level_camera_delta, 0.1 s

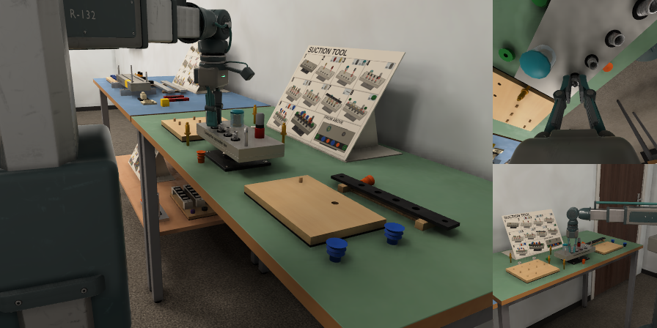R -77 218 1000, 1 100 0, -38 1 -93, 13. Base. Camera 1109, 1 32 95, 100 -2 0

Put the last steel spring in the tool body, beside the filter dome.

R500500500500500500510
